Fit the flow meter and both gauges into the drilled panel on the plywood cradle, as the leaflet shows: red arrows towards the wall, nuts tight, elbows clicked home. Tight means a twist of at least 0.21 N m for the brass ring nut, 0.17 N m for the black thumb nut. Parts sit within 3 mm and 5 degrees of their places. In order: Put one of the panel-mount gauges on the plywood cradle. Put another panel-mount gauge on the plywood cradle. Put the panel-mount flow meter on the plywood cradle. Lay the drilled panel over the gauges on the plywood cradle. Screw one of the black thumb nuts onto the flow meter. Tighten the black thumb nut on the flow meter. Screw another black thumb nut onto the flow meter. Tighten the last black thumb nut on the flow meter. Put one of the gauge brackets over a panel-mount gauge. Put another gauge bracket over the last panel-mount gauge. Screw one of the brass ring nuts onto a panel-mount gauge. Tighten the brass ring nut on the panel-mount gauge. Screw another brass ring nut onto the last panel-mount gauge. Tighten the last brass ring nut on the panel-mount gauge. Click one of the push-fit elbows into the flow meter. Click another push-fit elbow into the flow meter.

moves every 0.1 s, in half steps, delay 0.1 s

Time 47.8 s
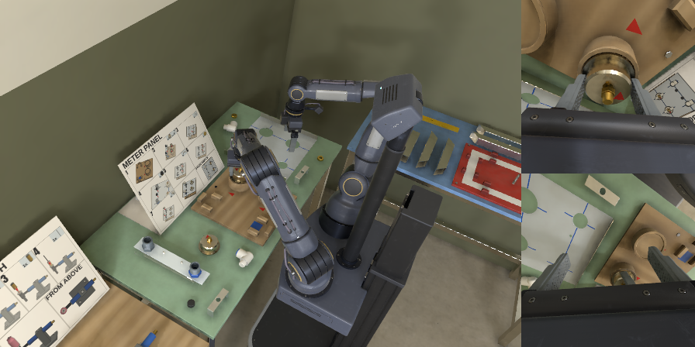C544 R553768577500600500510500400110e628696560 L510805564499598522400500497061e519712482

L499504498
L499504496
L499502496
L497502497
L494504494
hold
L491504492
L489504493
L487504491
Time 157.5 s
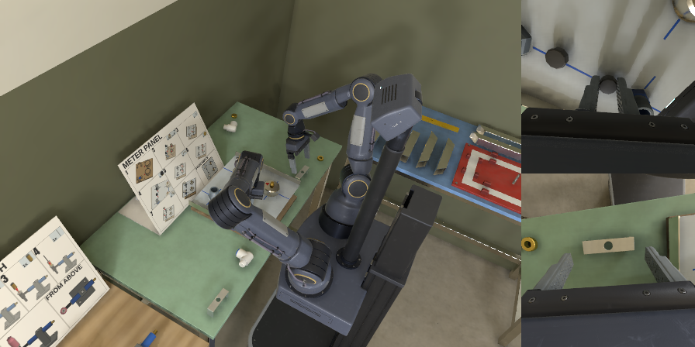C544 R570804582526595483447500415102e607696563 L515804520500600500600500492023e500719447

L501498498500500500515
L501498498500500500510
hold
hold
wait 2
L502500499500492500500
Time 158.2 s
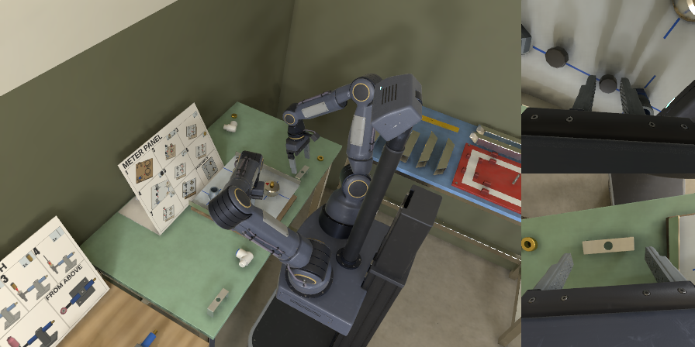C544 R570804582526595483447500415102e607696563 L515804519500600500600500492033e501719447

L502500499500452500500
L502498499500408500500
L502498499500388500500
L501498498500382500500
L502500499500384500500
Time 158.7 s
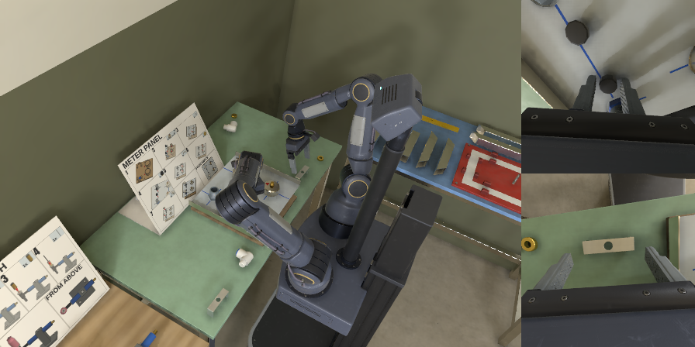C544 R570804582526595483447500415102e607696563 L515804519500600500584500555033e505715448

L502500499501382502500e523478508
L499498498501380502500
L501498498500382500500
L502498499500382500500
L502498499500384500500
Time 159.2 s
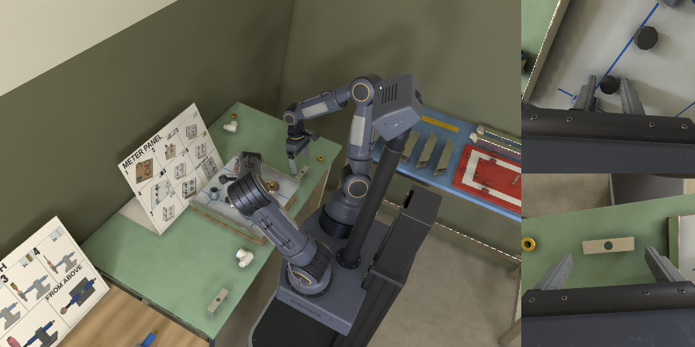C544 R570804582526595483447500415102e606696563 L515804519500600500490500599033e512708451

L501498498500384500500
L501500498500382500500
L502500499500382500500
L500498500500382500500
L499498498500382500500
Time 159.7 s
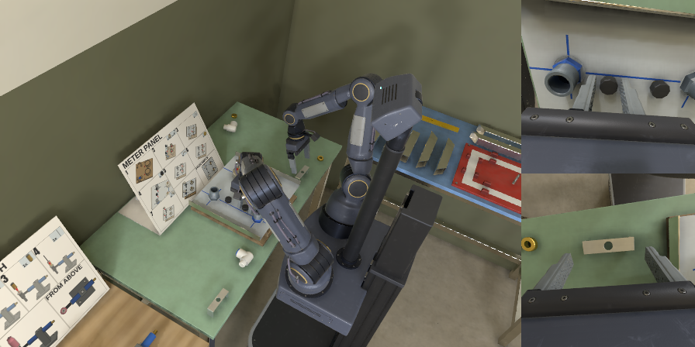C544 R570804582526595483447500415102e606696563 L515804519500600500404500528033e520703454

L501500498500380500500
L502500499500384500500
L502498499500380500500
L502498499500382500500
L501498498501384502500
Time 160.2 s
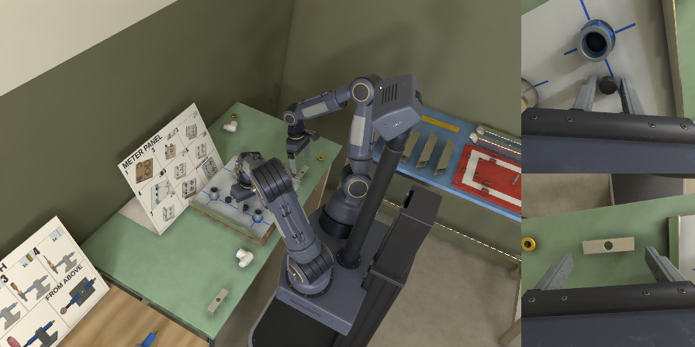C544 R570804582526595483447500415102e606696563 L515804520500600500423500436033e526700457

L501500498501382502500
L501500498502380499500
L501500498502382499500
L499498498500382500500e518494511
L502498499500382500500
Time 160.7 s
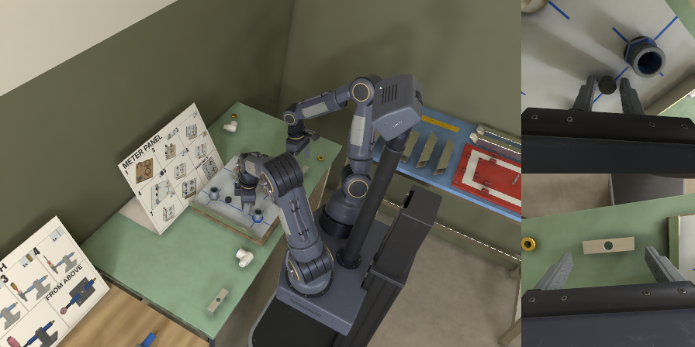C544 R570804582526595483447500415102e606695563 L515804519500600500531500405033e533697461

L502500499500382500500
L501500498500384500500
L499498498500382500500
L501498498502382499500
L502500499500388500467
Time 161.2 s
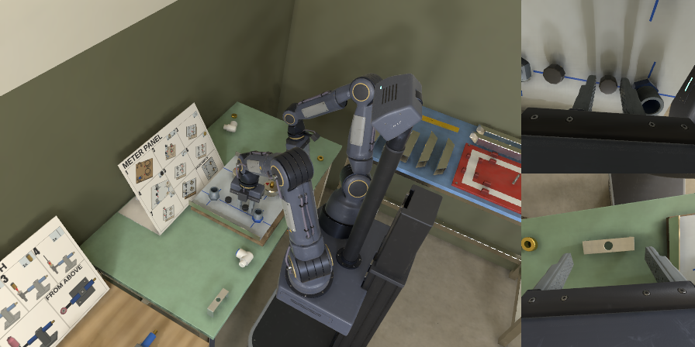C544 R570804582526595483447500415102e606695563 L515804519500600500598500482033e540696465

L501500498500430500500
L501498498501476502500
L501498498
hold
hold
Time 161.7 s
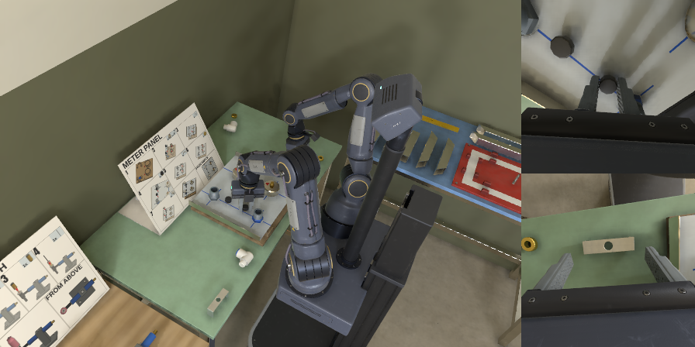C544 R570804582526595483447500415102e606695563 L515804519500600500599500514023e543695466

hold
hold
L502500499500548500500
L502500499500596500500
L502500499500616500500
L502500499500618500500
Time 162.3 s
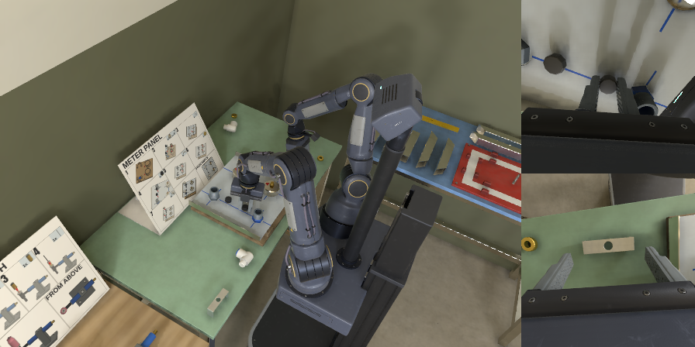C544 R570804582526595483447500415102e606695563 L515804519500600500591500459023e539696464

L502500499500618500500
L502500499500620500500
L502500499500618500500
L503500497500618500500
L503500497500618500500
